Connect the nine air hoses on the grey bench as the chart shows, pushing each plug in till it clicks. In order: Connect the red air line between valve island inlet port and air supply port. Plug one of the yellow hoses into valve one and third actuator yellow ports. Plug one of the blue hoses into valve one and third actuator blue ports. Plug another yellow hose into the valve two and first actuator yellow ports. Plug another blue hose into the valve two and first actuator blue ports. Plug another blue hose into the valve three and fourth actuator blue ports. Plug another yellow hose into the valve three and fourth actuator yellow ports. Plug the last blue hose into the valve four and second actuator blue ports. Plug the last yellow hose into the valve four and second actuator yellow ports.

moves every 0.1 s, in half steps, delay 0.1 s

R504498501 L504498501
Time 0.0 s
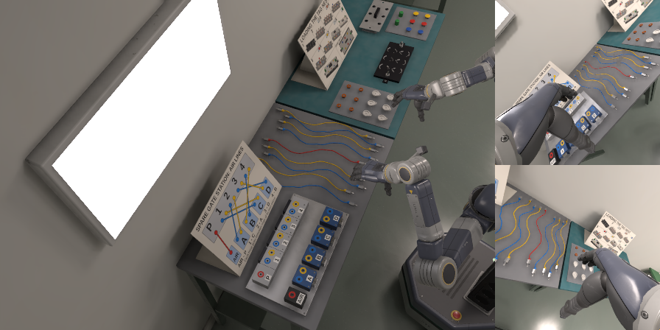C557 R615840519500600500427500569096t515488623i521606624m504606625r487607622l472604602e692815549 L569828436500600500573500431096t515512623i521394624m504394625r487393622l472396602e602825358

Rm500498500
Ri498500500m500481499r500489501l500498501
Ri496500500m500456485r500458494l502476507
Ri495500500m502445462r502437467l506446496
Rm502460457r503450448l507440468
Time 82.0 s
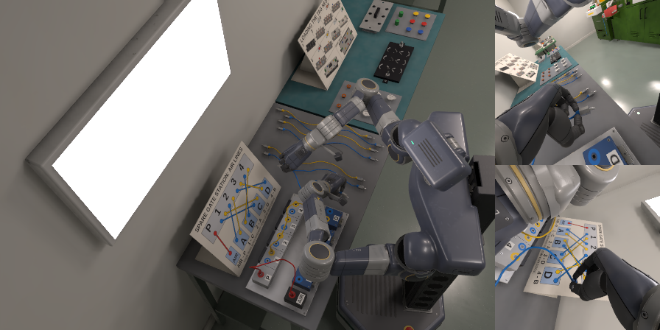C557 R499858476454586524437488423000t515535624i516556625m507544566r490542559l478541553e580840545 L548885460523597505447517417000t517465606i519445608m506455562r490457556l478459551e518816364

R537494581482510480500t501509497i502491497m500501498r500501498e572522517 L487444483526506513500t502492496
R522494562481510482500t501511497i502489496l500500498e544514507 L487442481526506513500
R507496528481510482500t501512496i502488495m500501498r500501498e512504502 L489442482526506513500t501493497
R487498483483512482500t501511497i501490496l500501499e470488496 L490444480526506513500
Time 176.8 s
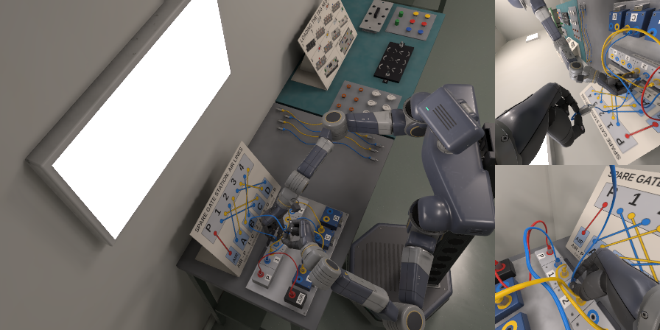C557 R484890418508587451401501484000t515535624i516555625m507545563r490543556l478542551e548849515 L496833396418540542451491413000t517465607i519446608m507455562r490457555l478458551e579849332

L532588464512516502500t502486492i502512492
L524588464516524499500t502485491i502513491
L515586466521528498500t502484491i502514491
L508584471522526500500
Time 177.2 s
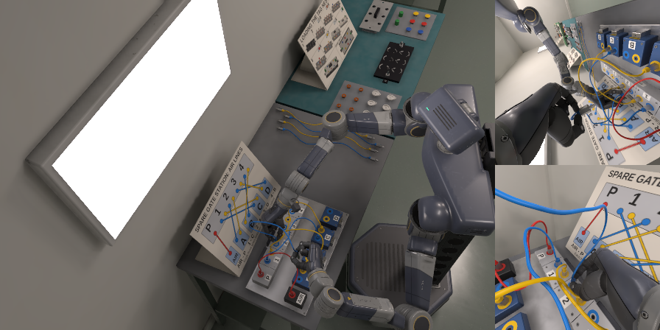C557 R484890418508587451401501484000t515535624i516555625m507545563r490543556l478542551e548849515 L502852388425534556440499420000t517464607i519446608m507455562r490457555l478458551e589866334

L504582478520522500500
L503578484515518499500
L504568493508512500500
L503552496504504501500
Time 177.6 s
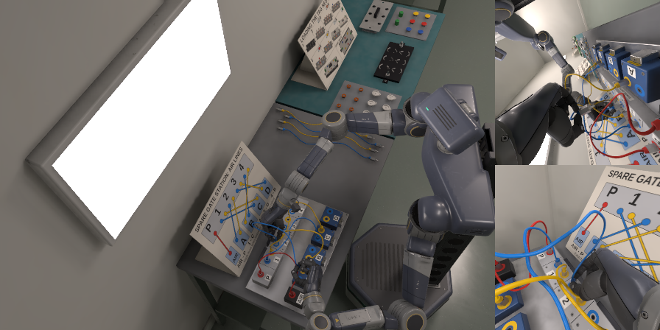C557 R484890418508587451401501484000t515535624i516555625m507545563r490543556l478542551e548849515 L503870384434525571428510431000t517464607i519446608m507455562r490457555l478458551e588876340

L502534500t503486492i503512492
L504518501t502491495i502508495
L504506501t501492496i501507496
L502500502t501492496
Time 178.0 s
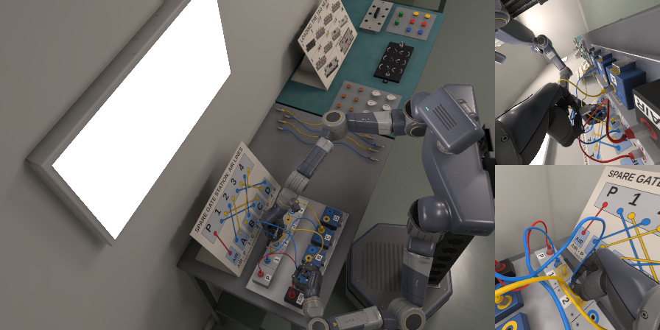C557 R484890418508587451401501484000t515535624i516555625m507545563r490543556l478542551e548849515 L503876384435523572428510432000t517464607i519446608m507455562r490457555l478458551e588879342

Li501507496
hold
hold
L506504499
L511512498
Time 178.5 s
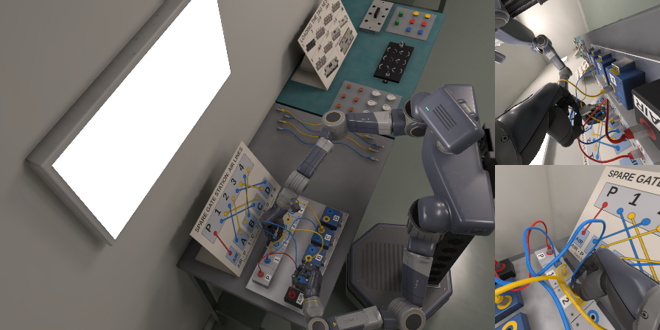C557 R484890418508587451401501484000t515535624i516555625m507545563r490543556l478542551e548849515 L503877384435524572428510431000t517464607i519446608m507455562r490457555l478458551e588879342

L513522496
L513530496
L509534498
L504532501
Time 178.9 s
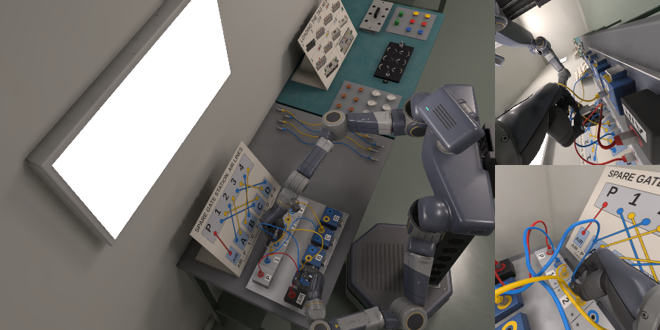C557 R484890418508587451401501484000t515535624i516555625m507545563r490543556l478542551e548849515 L505881383435524572428510431000t517464607i519446608m507455562r490457555l478458551e590881343

L499526504
L495518507
L490510508
L488504508
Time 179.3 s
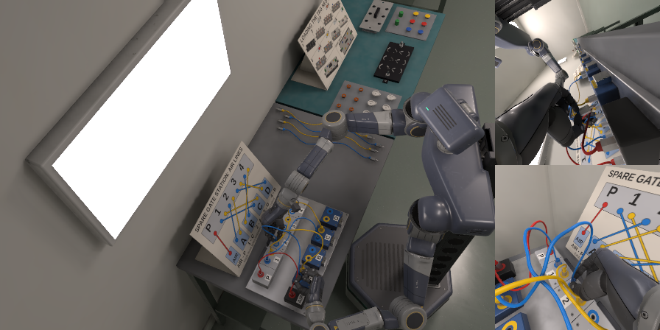C557 R484890418508587451401501484000t515535624i516555625m507545563r490543556l478542551e548849515 L505887383435524572428510432000t517464607i519446608m507455562r490457555l478458551e590883345

L491500506
L493498505
L497498504
hold
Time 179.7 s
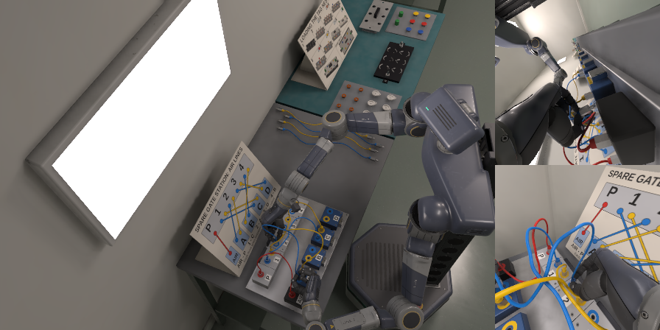C557 R484890418508587451401501484000t515535624i516555625m507545563r490543556l478542551e548849515 L503888384435524572428510431000t517464607i519446608m507455562r490457555l478458551e588883345

hold
hold
L504502501
L504504501
L504506501
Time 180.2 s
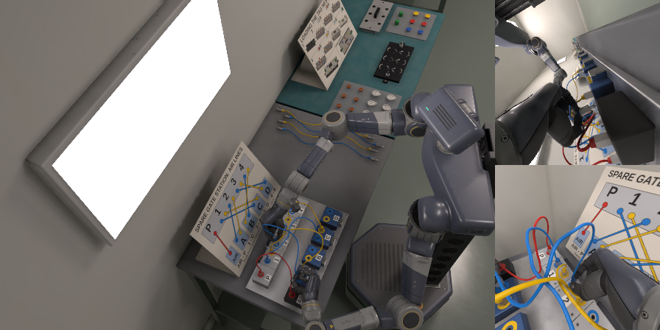C557 R484890418508587451401501484000t515535624i516555625m507545563r490543556l478542551e548849515 L502888384435524572428510431000t517464607i519446608m507455562r490457555l478458551e588883345

L504506501
L506504499
L507502497
L509502496
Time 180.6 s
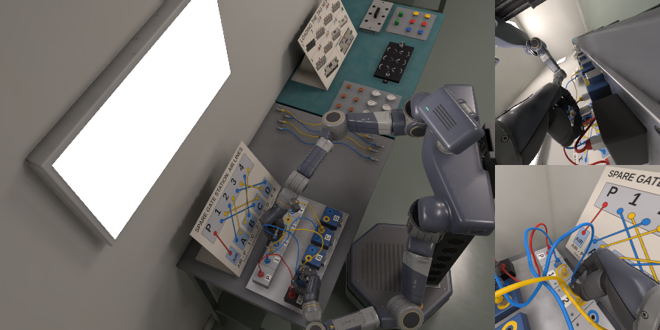C557 R484890418508587451401501484000t515535624i516555625m507545563r490543556l478542551e548849515 L503890384435524572428510431000t516464607i519445608m507455562r490457555l478458551e589883345

L509504496
L506504499t503490495i502509495
L504504501t503489494i502510494
L502504500t503488493i502512493
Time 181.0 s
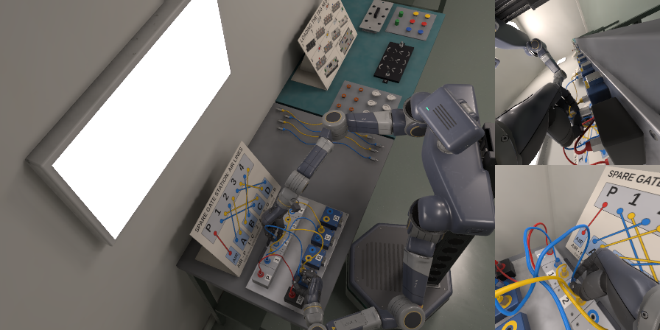C557 R484890418508587451401501484000t515535624i516555625m507545563r490543556l478542551e548849515 L504890383435523572428510431000t515464607i519445609m507455562r490457555l478458551e590883345

Lt504486492i502513492
Lt504485491i503514491
Lt504484491
hold
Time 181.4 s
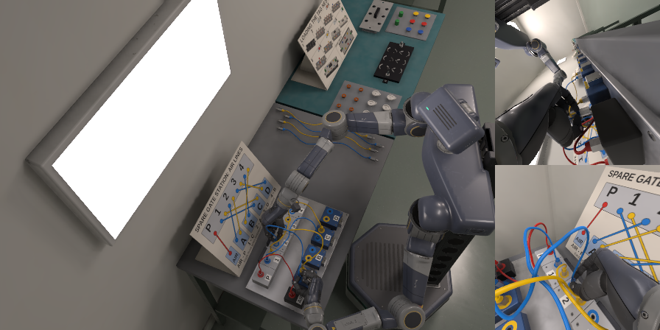C557 R484890418508587451401501484000t515535624i516555625m507545563r490543556l478542551e548849515 L504890383435523572428510431000t515464607i519445609m507455562r490457555l478458551e590883345

hold
R502510500 L500508502497502495500
R502518500 L496512499495502493500
R502522500 L496516499497500495500
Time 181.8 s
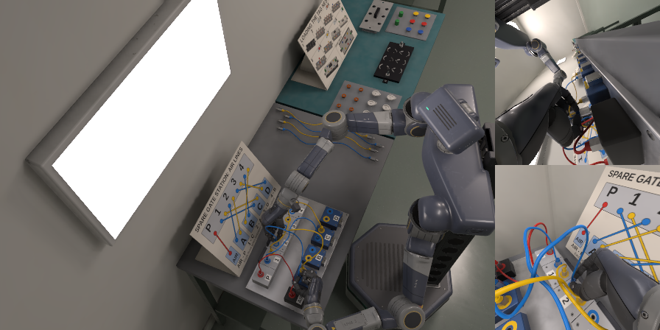C557 R484890418508587451401500484000t515535624i516555625m507545563r490543556l478542551e548850515 L504891383435525572428511432000t515464607i519445609m507455562r490457555l478458551e589883345

R502522500 L498516500
hold
L498514498
hold
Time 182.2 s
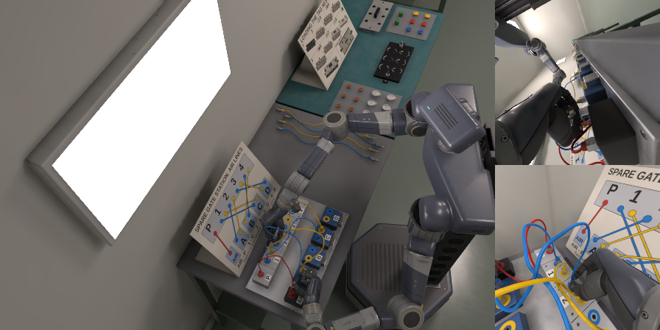C557 R484892418508586450401500484000t516535624i517555625m507545563r490543556l478542551e548851515 L504892383436526572428511432000t514463607i518445609m507455562r490457555l478458551e588882345

hold
R502516498 L500512500
hold
hold
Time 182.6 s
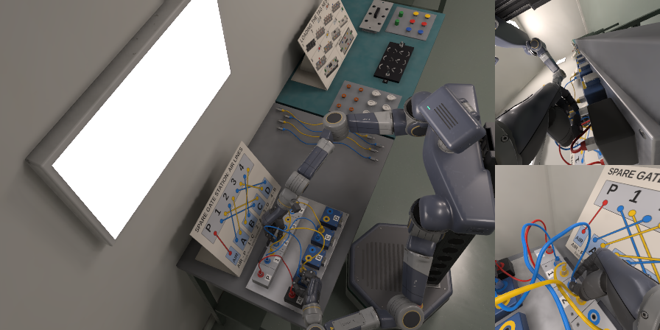C557 R484892418508586450401500484000t516535624i517555625m507545563r490543556l478542551e548851515 L503892383436526572428511432000t514463607i518444609m507455562r490457555l478458551e588882345

hold
R502522498
R502526498
R504528501t499511497i501491497 L498514498
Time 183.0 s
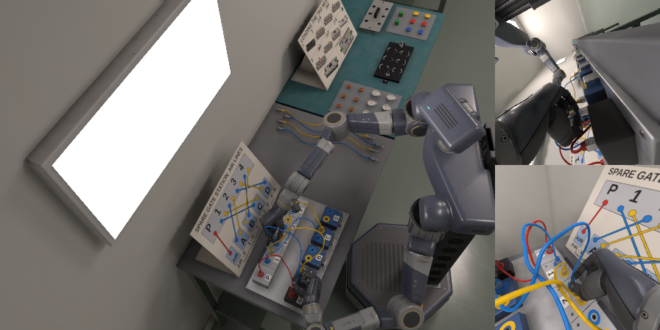C557 R484892418508586450401500484000t517535624i517555625m507545563r490543556l478542551e548851515 L503892383436526572428511432000t514463607i518445609m507455562r490457555l478458551e588882345

R504532501t499507498i501494499m500499501r500499501l501499501
Rm500499503r500499502l501499502 L496518497
L499522496
R501516496m500499503r500499502l500499502 L501524496
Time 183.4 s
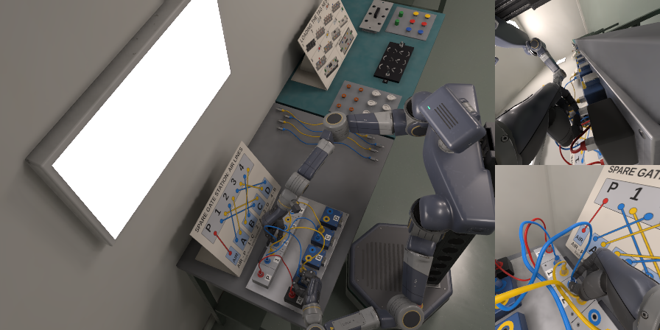C557 R484893418507586450401499484000t517534624i517555625m507545564r490542557l478541552e548852515 L503892383436526572428511432000t514463607i518444609m507455562r490457555l478458551e588882345

R499508496 L501518496
R499502496
R499498496 L503516496i503516490
R503496496t499510497i501492497 L504510501
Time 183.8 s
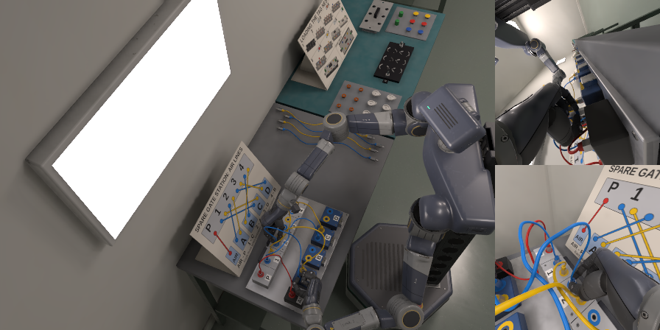C557 R484893418508587451401500484000t517534624i517555625m507544567r490541559l478540554e548852514 L503893383436526572428511432000t514463607i518444609m507455562r490457555l478458551e588883345

R504496499t499512497i501491497m500501499 L503502505
R504494501t500513496i501490496m500501498r500501499l501501499 L503498505
R504492501500500500500t500513496i501489496r500501498 L504496503
Rt500515495i502487495m500500498l500501498e496488497 L504496503
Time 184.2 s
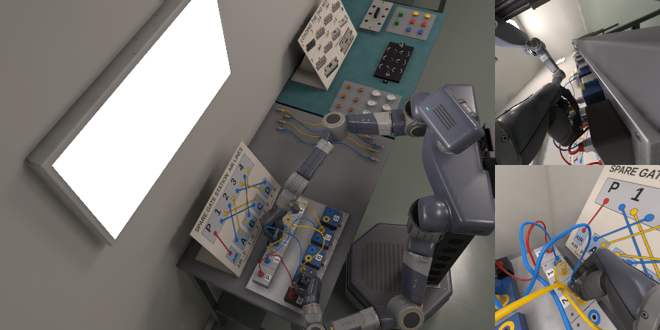C557 R484892418509587451401501484000t516534624i516555625m507544566r490542559l478540554e548851515 L503893383436527572428511431000t515463607i519444609m507455562r490457555l478458551e589883345

Lt504487492i502515491
Rt502514496m500500498r500501498 Lt503491495i501511494
Lt503492496i501509495
R504498499
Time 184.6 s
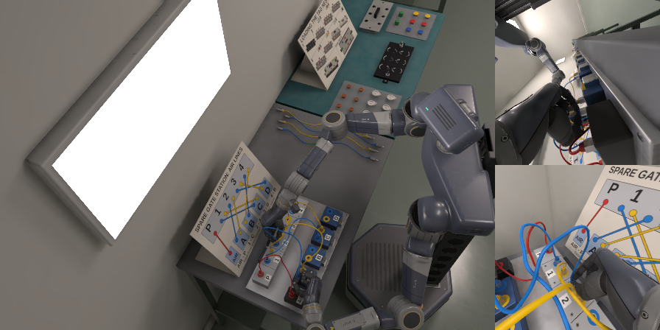C557 R484892418509587451401501484000t513537624i516554625m507545564r490542557l478541552e548850515 L504893383436527572428511432000t516464607i519445609m507455562r490457555l478458551e589883345

Rt503505499i501495498 Lt503491495i502509495
Rt503502500i501497499m500500502r500499502l501500501 Li501508495
Li501508495
Rm500500503r500499503l501499502
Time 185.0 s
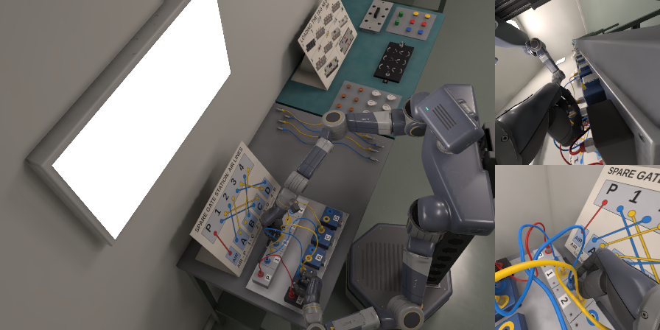C557 R484891419508587451401501485000t512541623i517551624m507545563r490543556l478541551e548850515 L504893383436527572428511432000t516464608i519445609m507455562r490457555l478458551e589883345

Ri500496499 Lt502492496i502507496m500500501r499500501
Rt503498500i499502500m499499504r500500502l501499503 Lt502496497i501502497m500501504r499500503l500500502
Rt503492501i499509501m499500506r500500502l500499504 Lt501503500i499495499m500501506r500502508l501503505
Rt502489502i498512501m500500506r500497504l500499503 Lt501505499i499492499m500502508r500502505l500501506
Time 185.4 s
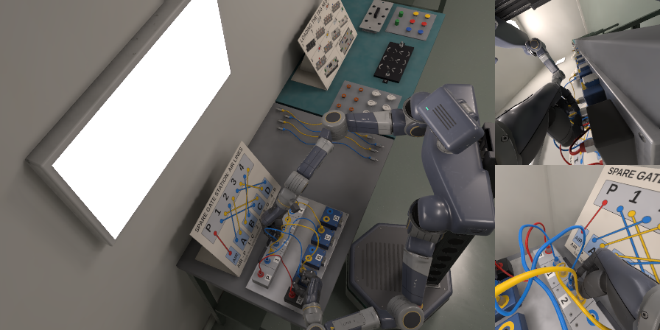C557 R484891419508587451401501485000t513541623i517551625m507544567r490542560l479540554e548850515 L504893383436527572428511432000t516464607i519445609m507455564r490457557l478458551e589883345

Rt503489502i499510501m500501503r500498504 Lt501506500i498492500m499501508r500501503l500501503
Rt502493501i499505500m500500502l500500502 Li499495500r500500502l500500502
Rt502495500r500500502 Ll501500502
Rt501497500m500499501r500500502l500500502 Lt500501500m500499501r500500502
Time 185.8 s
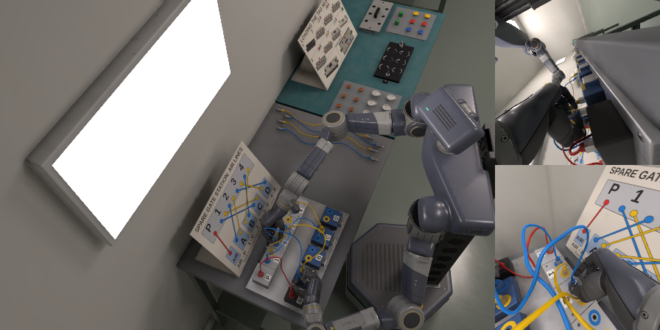C557 R484892418509587451401501484008t515530625i515563626m506545573r490540564l479539557e548850515 L504893383436527572428511432007t517469606i518437608m506457573r490459562l478460556e589883345

Li500501500r500500502l501500502
Rt500499500
R504496503 L504498499r500501501
R503492505t500501500 L507496495r500501501l500501501
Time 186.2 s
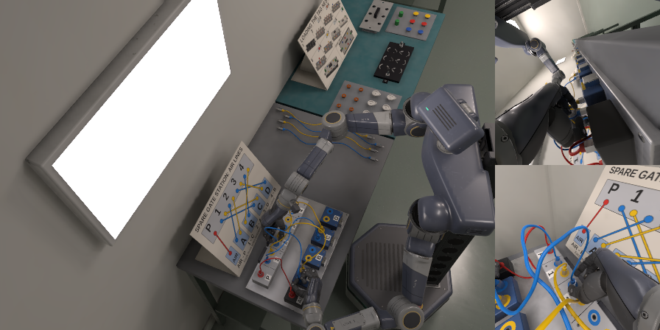C557 R484892418509587451401501484011t516528625i515563625m506544574r490540566l479539559e548850515 L504893383436527572428511432009t518470606i518436608m506457574r490459565l479460559e589883345

R500484510 L512492490
R498472518t499501500 L520484484498500498500
R497458524502500502500 L526472481497500495500
R494444527505498505500t499501500 L526452483495500493500t500499500
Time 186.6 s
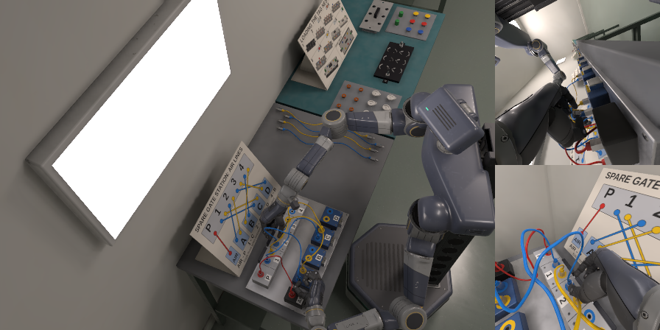C557 R484889420509587451401501484010t516529624i515563625m506544574r490540566l479539559e548849517 L506891380436528572428512431009t518470607i518436608m506456574r490460566l479461560e591882344

R490436531509494508500 L522432490492498490500
R485430532512492511500e496456507 L516412501489498485500
R483430531513490515500e498456508 L510396510487498481500
R485432534514490519500e500460510 L505390517486498479500e487462481
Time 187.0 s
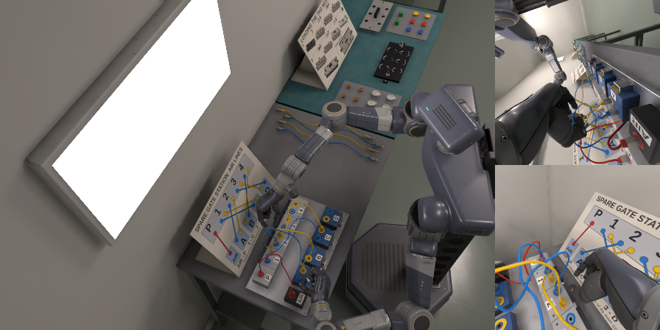C557 R481873427504591458402495480009t515530624i515563625m506544574r490540566l479539559e548841520 L510875378438539568430514429008t518470607i518436608m506456574r490460566l479461560e593877339

R492442539516490520500e504466519 L506394522486498477500e471434470
R503456547516488522500e509476535 L509402528488498477500e484450478
R513470556514488523500e516484552 L514416540488498477500e476430479
R525486568514488523500 L523440558489500475500e483438482
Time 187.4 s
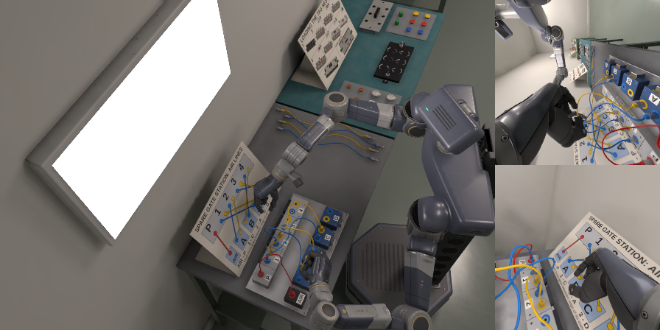C557 R479862436493595469406483470009t515530624i515563625m506544574r490540566l479539559e549834525 L512854383445556562435518426008t518470607i518436608m506456574r490460566l479461560e588864333

R534496576516488522500 L530460573491500476500
R537502579516488522500 L537482589490500478500
R538504577516488522500e542502574 L543494598490500478500
R537504579516488522500e549500573 L545500603491500476500
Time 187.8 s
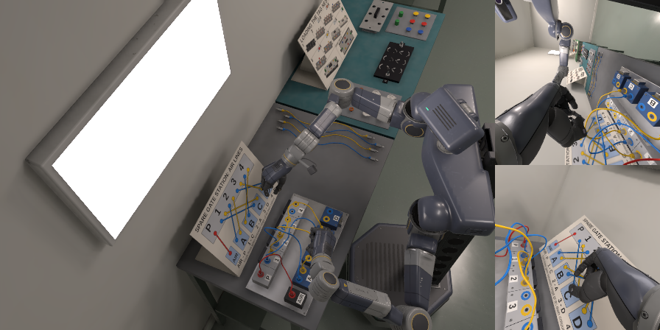C557 R485862453478595478413471460009t515530624i515563625m506544574r490540566l479539559e555833541 L519847400457570557439523424008t518470607i518436608m506456574r490460566l479461560e584853331

R539502579516488522500e555504572 L545502603491502476500
R541504580516488520500e558506567 L547502601489502475500
R539502579517490518500e563500562 L547500601488502477500
R539500581517490518500e568500559 L545502601490502478500
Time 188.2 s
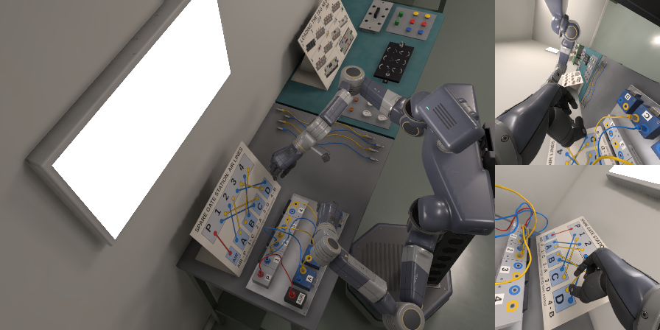C557 R492862470465593488423464448009t515530624i515563625m506544574r490540566l479539559e567834557 L529848421472582550443528423008t518470607i518436608m506456574r490460566l479461560e578846332

R539500579517490516500 L545502601490504478500
R539500579517490516500 L547500601488504479500
R538502577518490514500 L547500601486502479500
R534502576520490512500e580482539 L547498599486502479500
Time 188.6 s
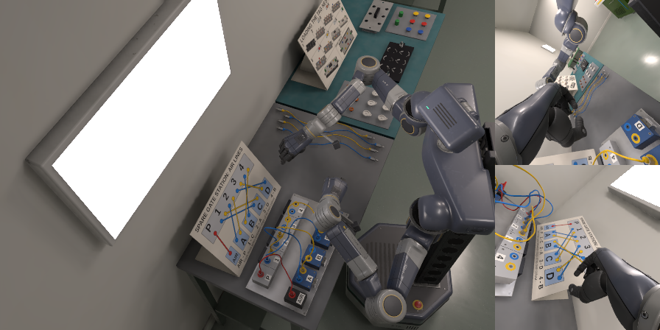C557 R500863488454588497432462438009t515530624i515563625m506544574r490540566l479539559e584834570 L539849443487590542446530421008t518470607i518436608m506456574r490460566l479461560e565836338

R529506577520490512500e576478528 L547496599487502481500
R521512576518492512500e573486523 L547496599487502483500
R512520572518494510500 L547496599485502483500
R504528570521494508500 L545498599483502482500
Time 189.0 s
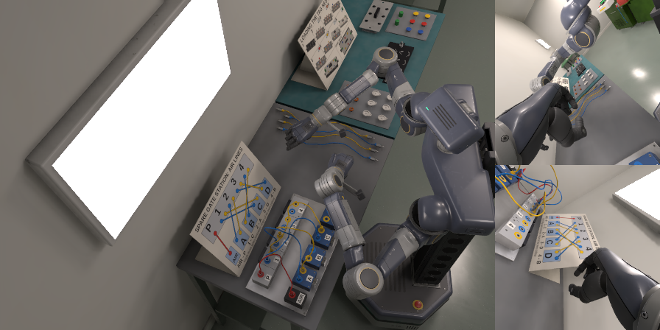C557 R505864505445584506439465428009t515530624i515563625m506544574r490540566l479539559e601831577 L550849464502595531449528419008t518470607i518436608m506456574r490460566l479461560e550824352

R498534571521494508500 L544506595483502484500
R496536569521494508500 L543520588483500484500
R495536566521494508500e526500503 L541538580481498484500
R495534564521496506500e520498502 L537554571480498486500
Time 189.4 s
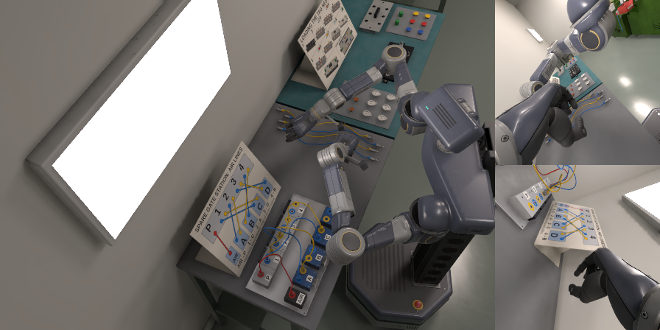C557 R504872521440578515445473421009t515530624i515563625m506544574r490540566l479539559e611832579 L560852484515597517452522415008t518470607i518436608m506456574r490460566l479461560e539814375

R495534566521496506500e518502502 L532568566480500488500
R495536564521496506500 L531578561480498488500e481528596
R493536564521496506500 L531580561480496486500
R494536562521496508500 L531580559480496486500
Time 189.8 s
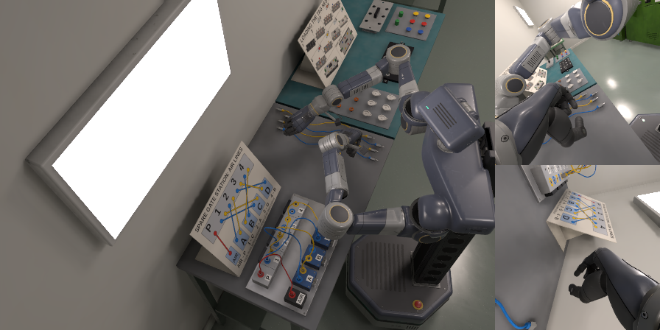C557 R502880536436572525448483416009t515530624i515563625m506544574r490540566l479539559e616832579 L567867498525597502455513412008t518470607i518436608m506456574r490460566l479461560e534815396

R495538564521496508500 L531580559480498488500
R495538564521496508500 L531582559480496488500
R496538562519494508500 L529582557482496486500
R496540552515494507500 L525578548486496487500
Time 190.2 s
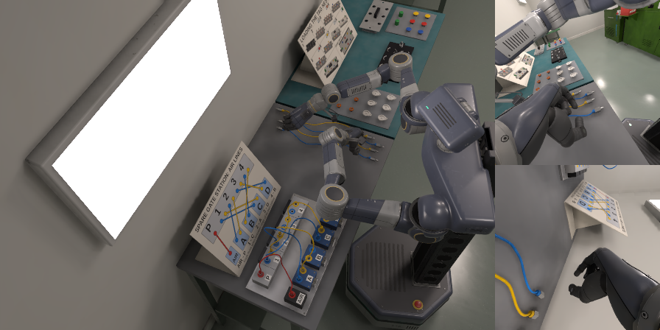C557 R500888551430564533452493413009t515530624i515563625m506544574r490540566l479539559e620843579 L574885511535593487458504409008t518470607i518436608m506456574r490460566l479461560e534824417

R496540542513494507500 L519570536490498490500
R498536528509496506500e505550487 L514556523493498493500
R501528515505498503500 L508540512
R501516504 L504522503
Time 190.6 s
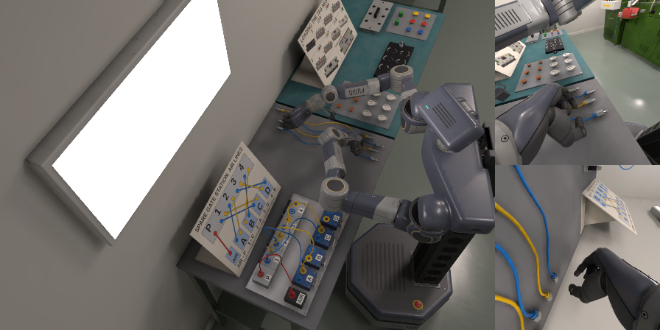C557 R499897560426558535455497411009t515530624i515563625m506544574r490540566l479539559e623857576 L578899519543588481459500409008t518470607i518436608m506456574r490460566l479461560e538836430

R502508498502500500500 L502510498500500500500
hold
hold
hold
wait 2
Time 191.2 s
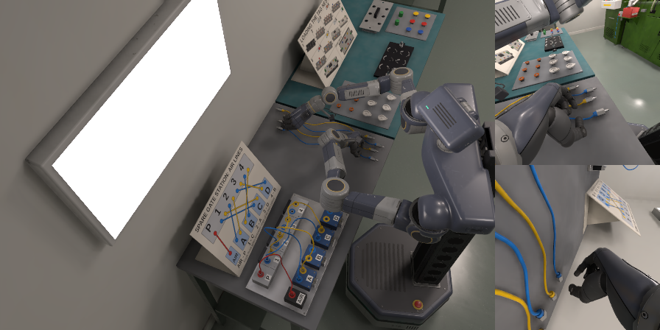C557 R499899560426557536456498410009t515530624i515563625m506544574r490540566l479539559e623859575 L578902519543588481459500409008t518470607i518436608m506456574r490460566l479461560e538838432

R499498494 L501498496
L501498494
hold
hold
L500500498
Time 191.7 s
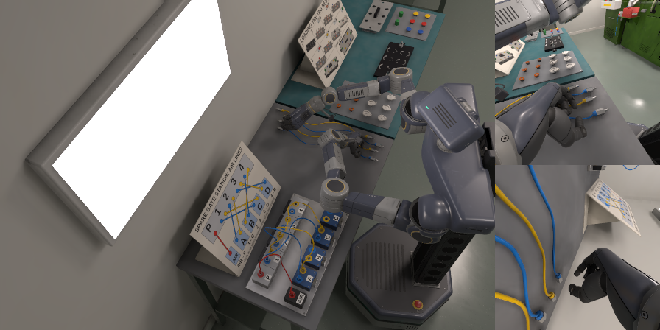C557 R499899560426557536456498410009t515530624i515563625m506544574r490540566l479539559e623859576 L578902519543588481459500409008t518470607i518436608m506456574r490460566l479461560e538838431

hold
R503508496
R503524496
R501536496
R500540498
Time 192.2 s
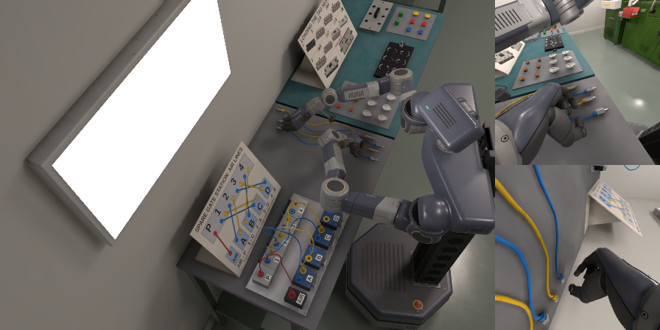C557 R499901559426557535456498410009t515530624i515563625m506544574r490540566l479539559e623861575 L578902519543588481459500409008t518470607i518436608m506456574r490460566l479461560e538838431

R501532496
R503520496
R502510498e498502500
R502502498e498498502
